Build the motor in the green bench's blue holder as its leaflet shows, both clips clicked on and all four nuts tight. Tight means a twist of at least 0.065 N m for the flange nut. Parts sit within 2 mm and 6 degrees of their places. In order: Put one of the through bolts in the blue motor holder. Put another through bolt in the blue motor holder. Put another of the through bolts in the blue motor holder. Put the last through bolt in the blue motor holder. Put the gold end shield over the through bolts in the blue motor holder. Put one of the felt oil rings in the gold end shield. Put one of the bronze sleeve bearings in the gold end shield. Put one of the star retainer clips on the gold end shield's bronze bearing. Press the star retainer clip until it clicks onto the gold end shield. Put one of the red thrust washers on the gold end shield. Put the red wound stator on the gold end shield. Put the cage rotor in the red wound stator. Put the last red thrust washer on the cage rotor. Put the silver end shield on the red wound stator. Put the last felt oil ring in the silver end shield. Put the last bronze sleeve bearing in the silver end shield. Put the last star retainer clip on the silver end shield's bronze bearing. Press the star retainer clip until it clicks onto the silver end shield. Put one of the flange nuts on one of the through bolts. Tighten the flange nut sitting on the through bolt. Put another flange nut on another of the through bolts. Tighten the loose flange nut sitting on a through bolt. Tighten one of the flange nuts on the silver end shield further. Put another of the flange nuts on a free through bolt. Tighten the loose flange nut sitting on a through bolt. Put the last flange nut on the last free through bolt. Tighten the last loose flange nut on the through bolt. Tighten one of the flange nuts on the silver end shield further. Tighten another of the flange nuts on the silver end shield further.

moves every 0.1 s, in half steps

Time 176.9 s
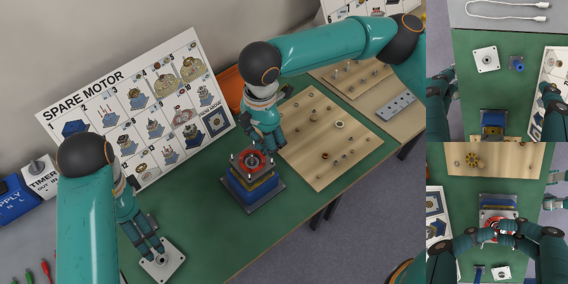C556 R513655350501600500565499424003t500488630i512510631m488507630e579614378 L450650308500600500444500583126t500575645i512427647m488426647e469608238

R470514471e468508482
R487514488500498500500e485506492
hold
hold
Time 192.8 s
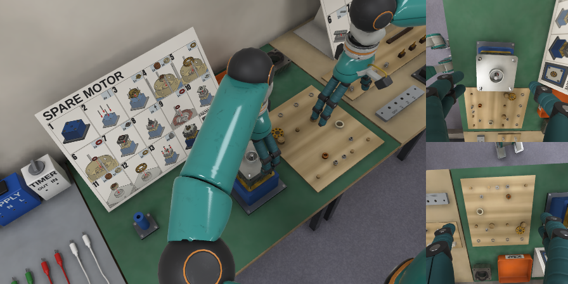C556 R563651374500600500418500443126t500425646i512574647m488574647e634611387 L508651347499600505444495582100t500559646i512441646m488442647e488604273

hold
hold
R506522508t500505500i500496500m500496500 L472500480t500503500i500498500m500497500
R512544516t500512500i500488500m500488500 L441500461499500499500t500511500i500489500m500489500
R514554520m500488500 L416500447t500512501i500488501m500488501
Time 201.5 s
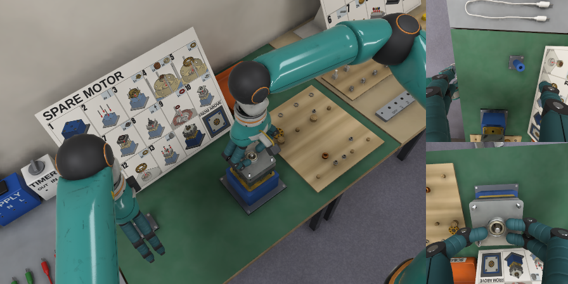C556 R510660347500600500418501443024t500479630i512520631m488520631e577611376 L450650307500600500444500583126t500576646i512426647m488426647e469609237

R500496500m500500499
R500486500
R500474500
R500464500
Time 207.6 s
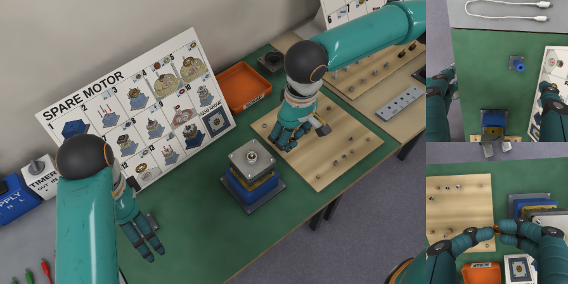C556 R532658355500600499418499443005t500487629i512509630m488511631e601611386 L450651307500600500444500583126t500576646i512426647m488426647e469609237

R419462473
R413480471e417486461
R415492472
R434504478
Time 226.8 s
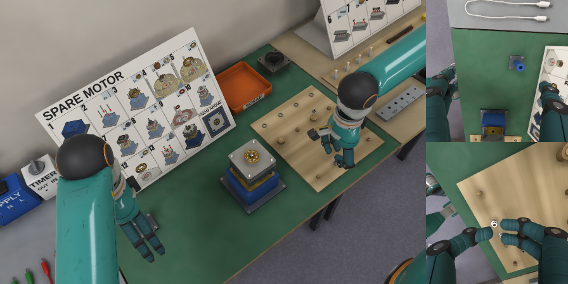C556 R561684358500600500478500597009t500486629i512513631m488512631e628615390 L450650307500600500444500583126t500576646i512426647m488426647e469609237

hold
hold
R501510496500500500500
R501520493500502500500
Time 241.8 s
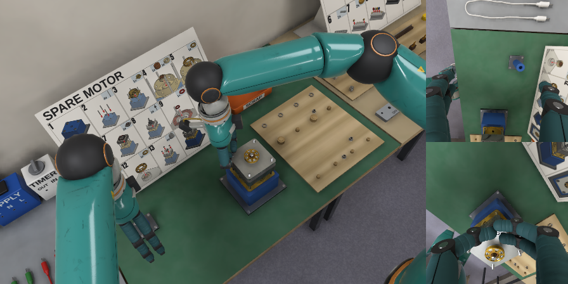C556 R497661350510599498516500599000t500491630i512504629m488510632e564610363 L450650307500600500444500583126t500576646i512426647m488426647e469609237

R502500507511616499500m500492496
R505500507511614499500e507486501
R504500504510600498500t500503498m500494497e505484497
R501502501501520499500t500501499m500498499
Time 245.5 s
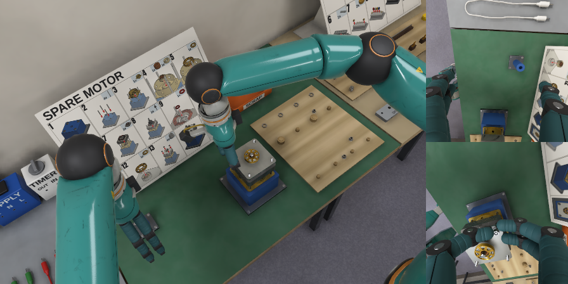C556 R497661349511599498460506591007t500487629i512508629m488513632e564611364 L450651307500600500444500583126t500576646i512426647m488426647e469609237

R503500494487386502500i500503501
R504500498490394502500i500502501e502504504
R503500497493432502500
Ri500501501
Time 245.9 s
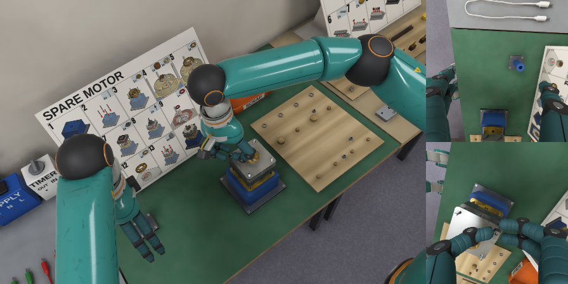C556 R498661348510599498410510542008t500487629i512511630m488513631e564613365 L450650308500600500444500583126t500576646i512426647m488426647e469609237

R500500500500496500500
hold
hold
R501500501500498500500
R501498501499494499500t500504500i500496500m500496500
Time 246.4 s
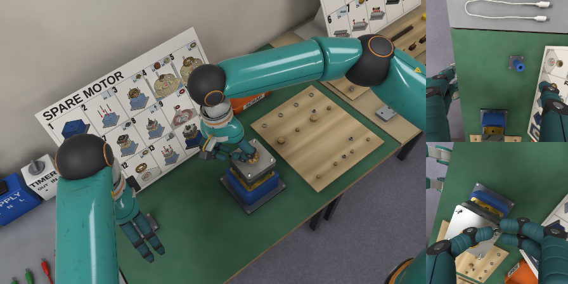C556 R498661348510599498409510540008t500487629i512512631m488513631e564613365 L450650307500600500444500583126t500576646i512426647m488426647e469609237

Rt500505500i500495500m500495500
Ri500495500m500495500
Rt500504500i500495500m500495500
Rt500500499i500500499m500498498
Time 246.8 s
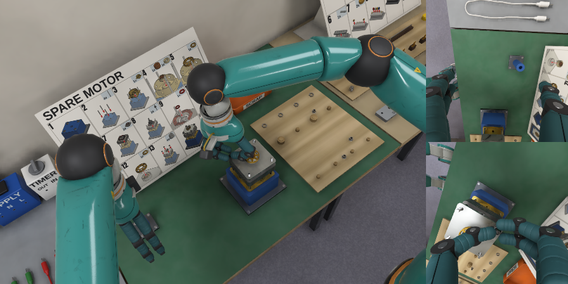C556 R498661348511599498408511538001t500490630i512507631m488509632e564613365 L450650307500600500444500583126t500576646i512426647m488426647e469609237

Rt500502497i500499498m500497497
Rt500504496i500499498m500495496
hold
R500500500501508501500t500505497i500498499
R499500501506548500500
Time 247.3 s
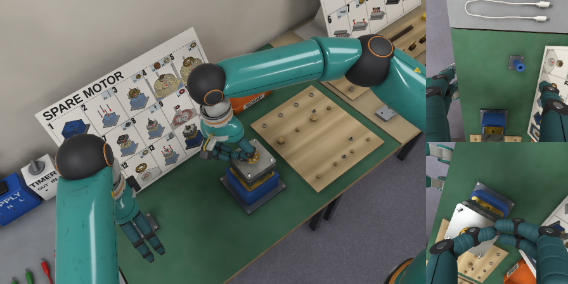C556 R498661348510599498409510540000t500490629i512505629m488509631e564613365 L450650307500600500444500583126t500576646i512426647m488426647e469609237

R496500504510592498500
R496500504513612498500i500499500e497486492
R496500504513616498500
R497500506511616499500
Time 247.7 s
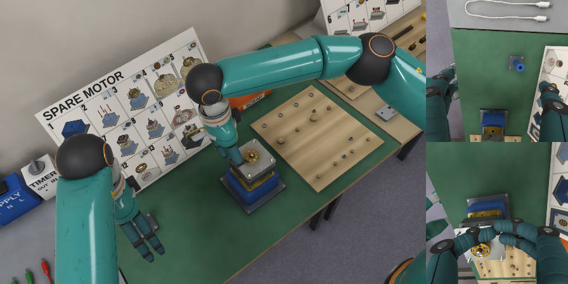C556 R497661349511599498462506592000t500491629i512504628m488510631e563611363 L450650307500600500444500583126t500576646i512426647m488426647e469609237

R499500507511616499500e504488498
R502500507513616498500
R502500507513616498500
R503500505511616499500e504484498
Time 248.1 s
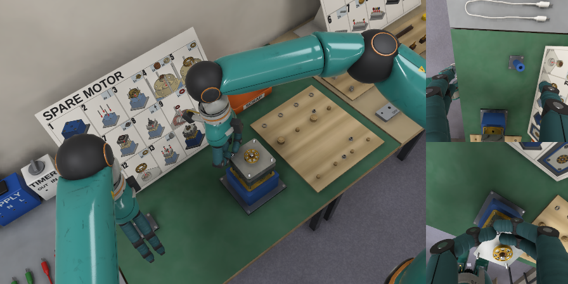C556 R497662350511599498546497589000t500491629i512504628m488510631e564609363 L450650307500600500444500583126t500576646i512426647m488426647e469609237

R503500505511600499500t500503498m500495497
R501500501503522500500t500501500m500498499
R499500499493436502500t500499500i500501500m500501500
R497500497489394501500t500497500i500502500m500502500e496514502
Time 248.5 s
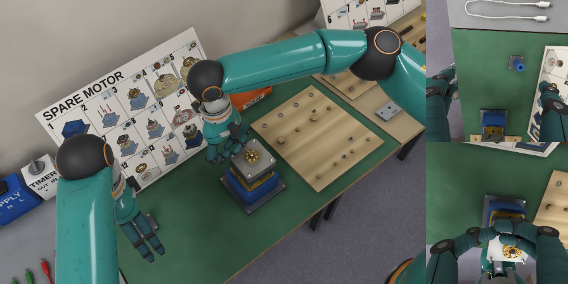C556 R497661350510599498561495579000t500491629i512504628m488510631e565608363 L450650307500600500444500583126t500576646i512426647m488426647e469609237

R497502495489384501500t500496500i500504500m500504500
R498500493489384501500m500503500e497510500
R500500492487386502500
R501500493487386502500i500504501
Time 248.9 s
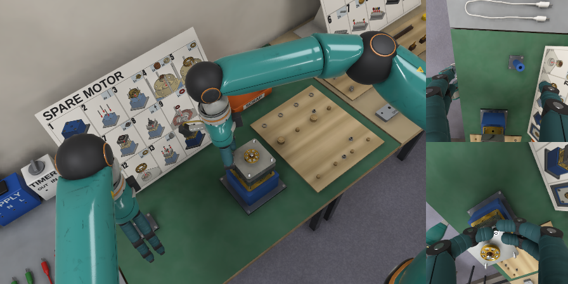C556 R497661349510599498480504598006t500487629i512507628m488513631e564611363 L450650307500600500444500583126t500576646i512426647m488426647e469609237

R503502494489384501500m500499499e497512503
R503500494489384501500i500504502
R505500494489394501500t500504501i500497502m500495500
R504500498493434502500t500505501m500495500
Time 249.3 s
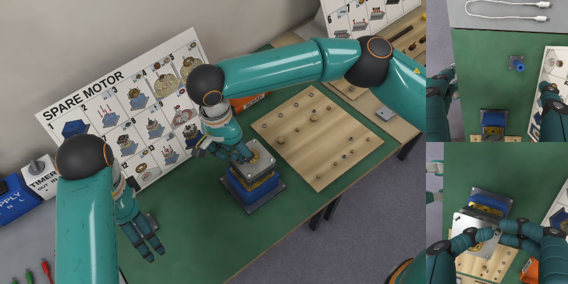C556 R498662348511599498414510550006t500487629i512510630m488512631e563614365 L450650307500600500444500583126t500576646i512426647m488426647e469609237

R500500500497476500500i500495500m500495500
R500500500t500504500i500496500m500494500
R500500500500500500500t500501498i500499499m500498498
Rt500503497i500499499m500497497
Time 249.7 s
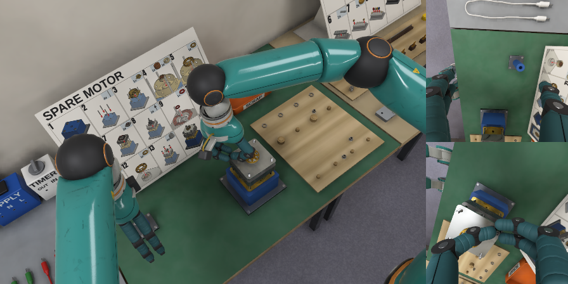C556 R498661348511599498409510540000t500490631i512505631m488509632e564614365 L450650307500600500444500583126t500576646i512426647m488426647e469609237

Rt500505496i500498498m500495496
R500500500m500495497
R500500500500508500500i500497499m500494497e501492499
R499500501506548500500e501486496
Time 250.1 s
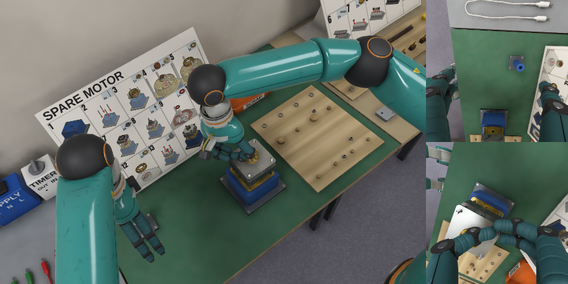C556 R498662348511599498410510542000t500491630i512504629m488510631e564613365 L450650307500600500444500583126t500576646i512426647m488426647e469609237

R496500504510590498500t500505497
R496500504511610499500
R496500504511614499500
R499500507511616499500e498486496
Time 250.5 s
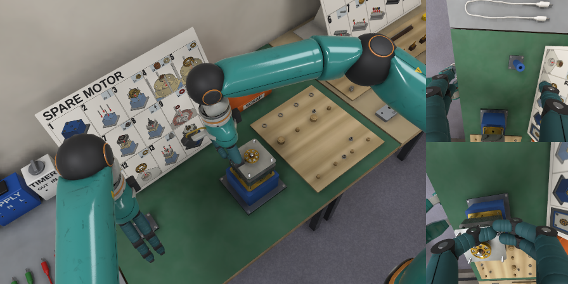C556 R497662349510599498463505593000t500491630i512502629m488510632e564612364 L450650307500600500444500583126t500576646i512426647m488426647e469609237

R499500507511616499500
R502500507513614498500
R502500507513614498500e504484496
R503500505511614499500t500505497m500492496
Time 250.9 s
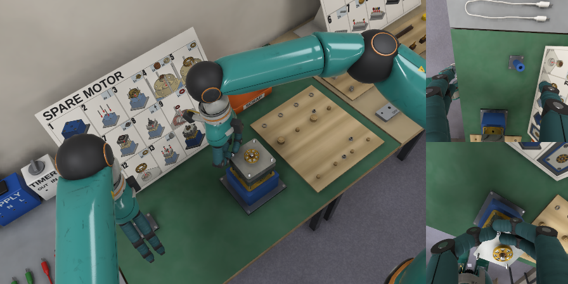C556 R497662350511599498547496588000t500491629i512502629m488510632e564609363 L450650307500600500444500583126t500576646i512426647m488426647e469609237

R504500504508600500500t500504498m500494497
R501500501501520499500t500501499m500498499
R497500497494434500500t500499500i500501500m500501500e497504497
R496502496490394502500t500498500i500502500m500503500
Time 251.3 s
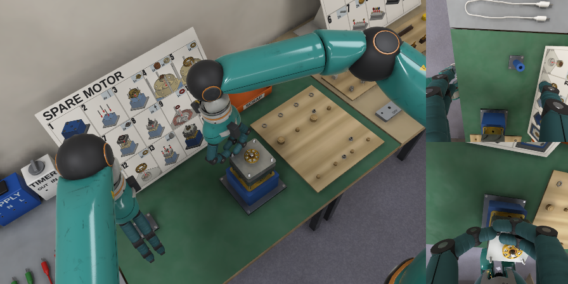C556 R497662350510599498561495579000t500491629i512502629m488510632e565608363 L450651308500600500444500583126t500576646i512426647m488426647e469609237

R497500495487386502500t500496500i500504500m500504500
R500500494489384501500t500496500i500504500e496512502
R501500493489384501500
R501500493489386501500t500499500i500505501
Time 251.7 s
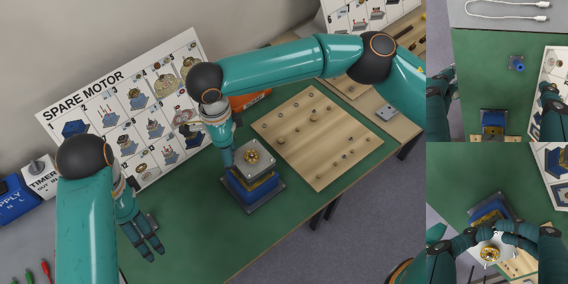C556 R497662349511599498480504598006t500487629i512506629m488513632e564611364 L450650308500600500444500583126t500576646i512426647m488426647e469609237

R503500494487386502500i500505501m500499499e499508504
R503500494487384502500
R504500496489392501500i500503501
R503502497493434502500
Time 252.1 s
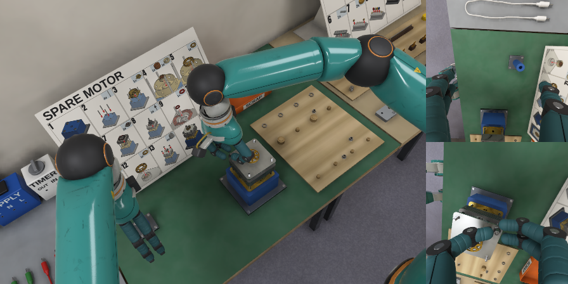C556 R498662348511599498414510550008t500486629i512511630m488513631e564613365 L450650307500600500444500583126t500576646i512426647m488426647e469609237

R501500499497476500500
hold
hold
R500500500500498500500
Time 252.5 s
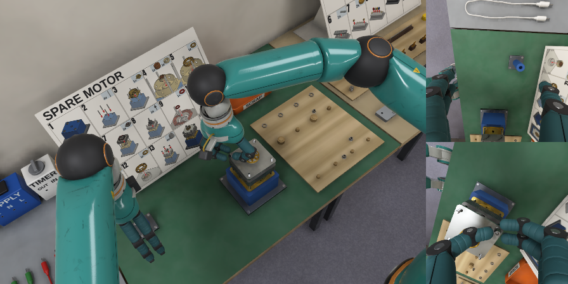C556 R498662348511599498409511540009t500486629i512512630m488513631e564614365 L450650307500600500444500583126t500576646i512426647m488426647e469609237

R500498500t500504500i500496500m500495499
R500498500500498500500t500505500i500495500
Rt500505500m500495500
Rt500504500i500495500m500495500
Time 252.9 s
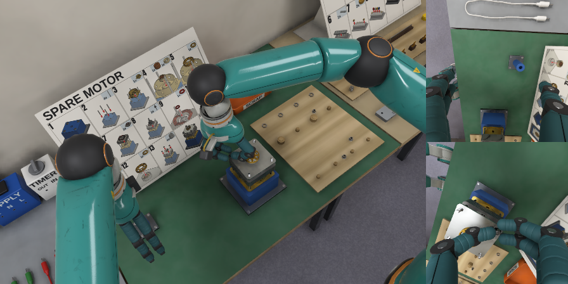C556 R498661348511599498408510539001t500490630i512508630m488509631e564614365 L450650307500600500444500583126t500576646i512426647m488426647e469609237

Rt500500499i500500499m500499499
Rt500502497i500499499m500497497
Rt500504496i500499498m500496496
Ri500498499
R500500500500508500500t500505497i500498499m500495497
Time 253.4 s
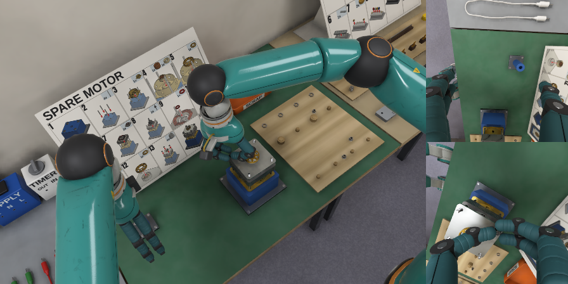C556 R498661348511599498409510539000t500490629i512505629m488510631e564614365 L450650308500600500444500583126t500576646i512426647m488426647e469609237

R497500500504548501500e501492499
R495500503508590500500i500499500
R496500504511610499500
R497500506513616498500m500494497e500486494
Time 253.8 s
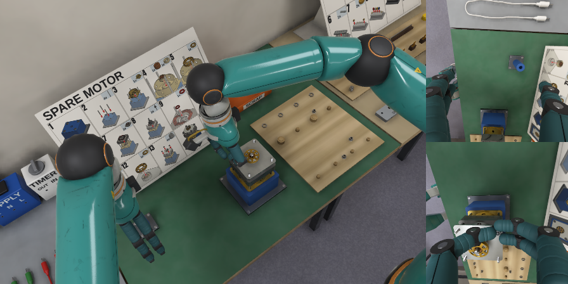C556 R497662349510599498452506588000t500491629i512504629m488510631e564613364 L450650307500600500444500583126t500576646i512426647m488426647e469609237

R497500506513616498500
R499500507511616499500
R500500508511616499500e504486498
R502500507513616498500
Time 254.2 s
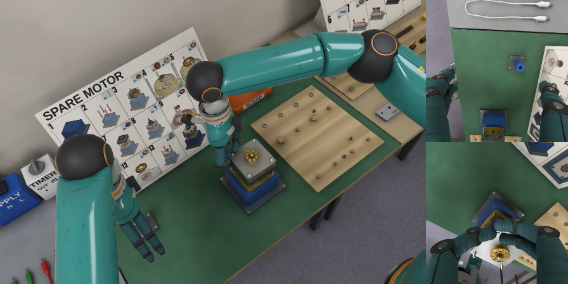C556 R497662350510599498536498593000t500491629i512504629m488510631e564610363 L450650307500600500444500583126t500576646i512426647m488426647e469609237

R503500505513616498500
R504500504510600498500t500503499m500494497e505484497
R501500501501522501500t500501500m500498499
R497500497493436502500t500499500i500501500m500501500
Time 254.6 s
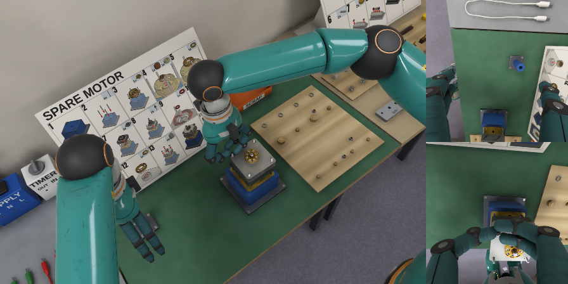C556 R497662350510599498569495572000t500491629i512504629m488510631e565607363 L450650307500600500444500583126t500576646i512426647m488426647e469609237

R497500497489394501500t500497500i500502500m500502500
R497502495489384501500t500496500i500504500m500504500e494512500
R498502493489384501500m500502500
R500500492487386502500
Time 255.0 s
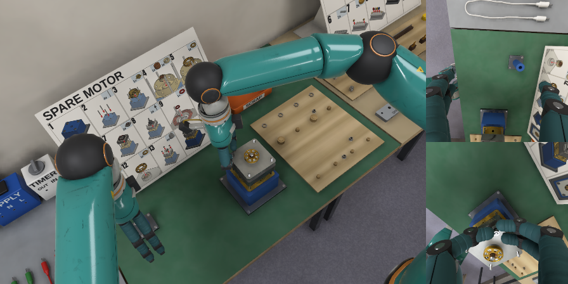C556 R497662349511599498491503600006t500487629i512508629m488513631e564610363 L450650307500600500444500583126t500576646i512426647m488426647e469609237

R503500494487386502500i500503501
R503498494489384503500i500504501e503506505
R503500494489384501500i500503501
R504500496489394501500t500504500i500497501m500495499
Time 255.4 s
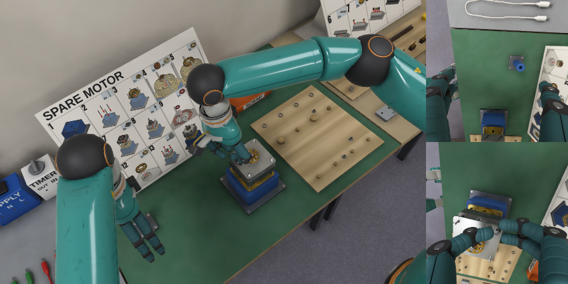C556 R497661348510599498419510558007t500487629i512511630m488513631e564613364 L450650307500600500444500583126t500576646i512426647m488426647e469609237

R503500497493434502500t500505500i500496501m500494499
R501500499497476500500
Rt500501500i500496500
Rt500501499i500500499
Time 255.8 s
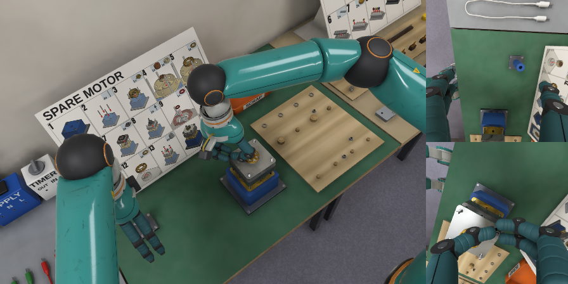C556 R498661348511599498409510541001t500490630i512506630m488509631e564614365 L450650307500600500444500583126t500576646i512426647m488426647e469609237

Rt500503498i500499499m500497498
R500500500501508501500t500504496i500499498m500496497
R497500503506548500500e503490497
R496500504510590498500t500505497i500498499m500494497
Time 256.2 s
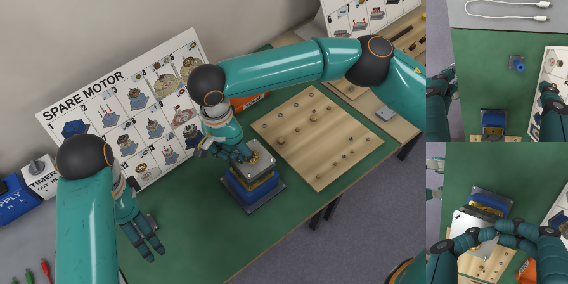C556 R497662348510599498422509562000t500490629i512505629m488510631e564613365 L450650308500600500444500583126t500576646i512426647m488426647e469609237

R496500504511610499500
R497500506511614499500e501484496
R499500507511614499500i500499500
R499500507511614499500
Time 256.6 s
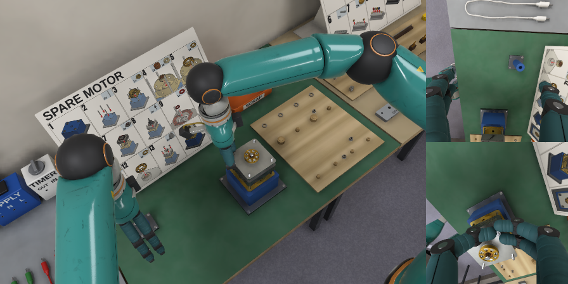C556 R497662349510599498495502600000t500491629i512504628m488510631e564610364 L450650307500600500444500583126t500576646i512426647m488426647e469609237

R502500507510616498500
R502500507510616498500e503486497
R503500505513614498500
R504500504511598499500t500503498m500494497
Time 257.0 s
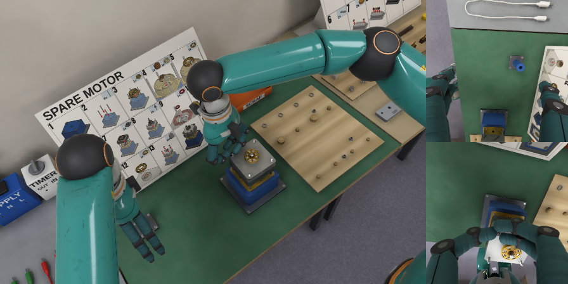C556 R497662350510599498571494570000t500491629i512504628m488510632e565608363 L450650307500600500444500583126t500576646i512426647m488426647e469609237

R501500501503520500500t500501500m500498499
R499500499494436500500t500499500i500501500m500501500e496504499
R497502495489394501500t500498500i500503500m500503500
R497502495489386501500t500496500i500504500m500504500
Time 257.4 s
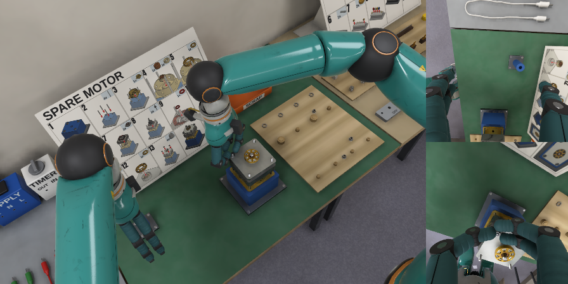C556 R497662350510599498533498594001t500490629i512505628m488511632e564609363 L450650307500600500444500583126t500576646i512426647m488426647e469609237

R498500493489384501500m500503500
R500498494487384502500e499506501
R501500493487386502500i500503501
R503500494489386501500i500504501m500499499
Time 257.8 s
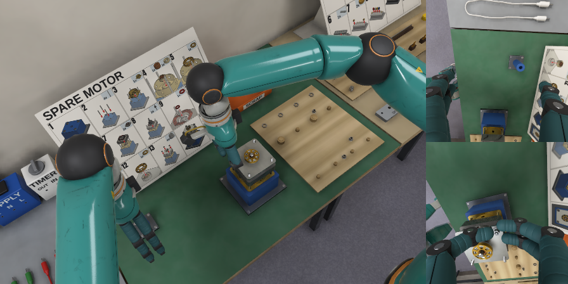C556 R497662349510599498451507587007t500487629i512509629m488514632e564611364 L450650307500600500444500583126t500576646i512426647m488426647e469609237

R504500496489384501500i500504502
R504500496489392501500e502508504
R503500497493434502500
R501500499497476500500
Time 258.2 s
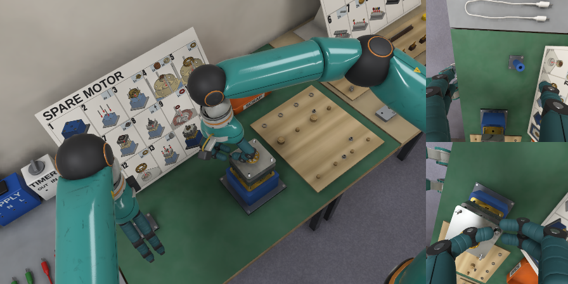C556 R498662348510599498409510541008t500487629i512512630m488513631e564613365 L450650307500600500444500583126t500576646i512426647m488426647e469609237

R500500500
hold
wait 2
R499498499t500504501i500496501m500496500
Rt500505501m500495500
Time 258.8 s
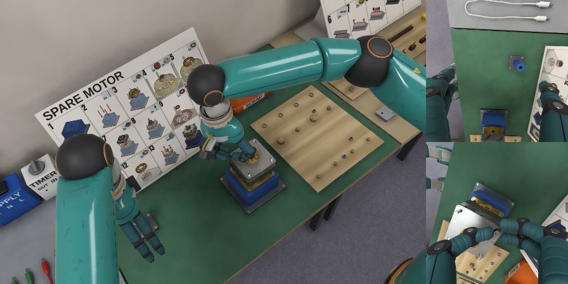C556 R498662348511599498409511541007t500488629i512511631m488512631e564614365 L450650307500600500444500583126t500576646i512426647m488426647e469609237

Rt500505500i500495500m500495500
Rt500502500i500495500m500495500
R500502500501508501500t500501499i500499499m500498499
R499502501504548501500t500503497i500499498m500497497
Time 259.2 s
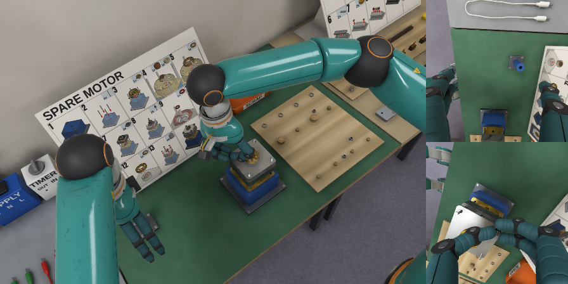C556 R498661348510599498410510543000t500490631i512506631m488509632e564613365 L450650307500600500444500583126t500576646i512426647m488426647e469609237

R496502504508592500500t500505495i500498497m500496496
R496500504510612498500t500505496e500488494
R497500506513614498500i500498499m500494497
R499500507513614498500
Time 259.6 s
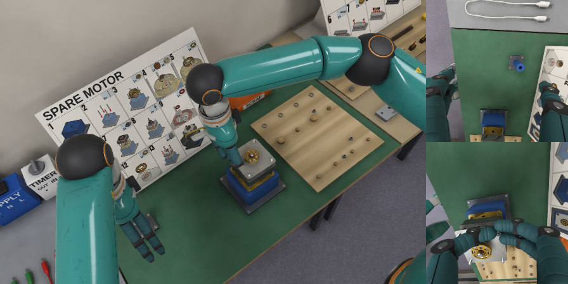C556 R497662349510599498464505593000t500491629i512504628m488510631e564612364 L450650307500600500444500583126t500576646i512426647m488426647e469609237

R500500506511614499500t500504498e503484497
R502500507511614499500
R502500507511614499500
R503500505511614499500e504486498
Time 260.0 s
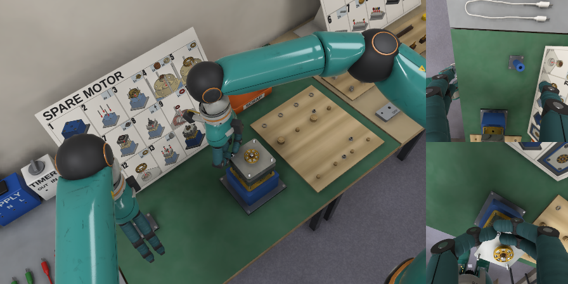C556 R497662350510600498547497588000t500491629i512504628m488510632e564609364 L450650307500600500444500583126t500576646i512426647m488426647e469609237

R503500505510600498500t500503498m500495497
R501500501501520499500t500501499m500498499
R497500497493434502500t500499500i500501500m500501500
R497500495490394502500t500497500i500502500m500502500e496512502
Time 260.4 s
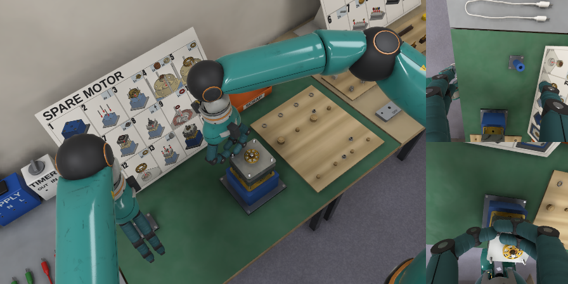C556 R497662350510600498561496579000t500491629i512504628m488510632e565609364 L450650307500600500444500583126t500576646i512426647m488426647e469609237

R497500495489386501500t500496500i500504500m500504500
R498500493489384501500m500503500e496508499
R500500494487384502500i500504501m500501500
R503500494487386502500i500504501
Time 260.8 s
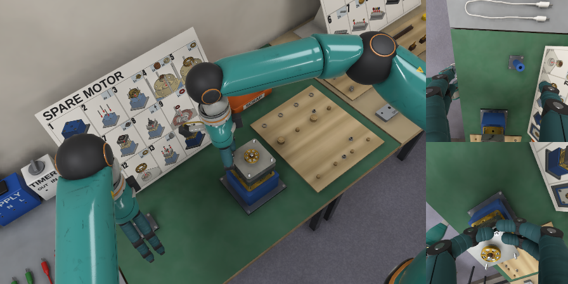C556 R497662349510599498480504598006t500487629i512508628m488513632e564611364 L450650307500600500444500583126t500576646i512426647m488426647e469609237

R503502494489386501500i500504501m500499499
R503500494490384502500i500503501e500506503
R504500496490392502500t500504500i500497501m500495499
R503498497493434502500t500505501m500495500
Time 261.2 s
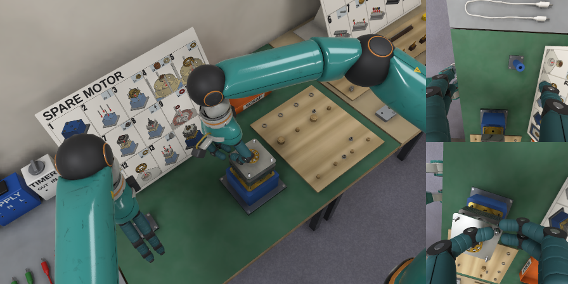C556 R497662348510599499414509550006t500488629i512511630m488512631e564613365 L450650307500600500444500583126t500576646i512426647m488426647e469609237

R501500499497476500500i500496501m500495500
R500500500t500501500i500496500m500498500
Ri500500499m500498499
Rt500503497i500499499m500497498
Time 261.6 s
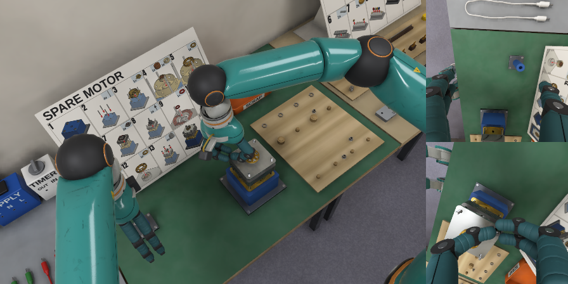C556 R498662348510599498409510540001t500490630i512506630m488509631e564614365 L450650307500600500444500583126t500576646i512426647m488426647e469609237

Rt500505496i500499498m500496497
Ri500498499
R500500500500508500500i500498499m500495497
R499500501504548498500t500505497
